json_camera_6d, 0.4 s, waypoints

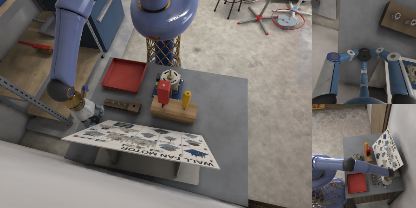R -276 66 714, 5 44 90, 89 39 -24, 32, tips 0 -24 146, 22 13 146, -20 12 147. Base. Camera 688, -5 -43 -90
{"arm": {"position": [-0.276, 0.066, 0.714], "rotation": [0.451, -0.813, 0.368, 0.891, 0.386, -0.238], "gripper": 0.032, "thumb": [0.000, -0.024, 0.146], "index": [0.022, 0.013, 0.146], "middle": [-0.020, 0.012, 0.147]}, "base": [0.000, 0.000, 0.000]}

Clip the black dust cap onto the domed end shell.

{"arm": {"position": [-0.276, 0.064, 0.709], "rotation": [0.451, -0.814, 0.367, 0.891, 0.386, -0.238], "gripper": 0.017, "thumb": [0.000, -0.020, 0.145], "index": [0.018, 0.010, 0.145], "middle": [-0.017, 0.010, 0.145]}, "base": [0.000, 0.000, 0.000]}
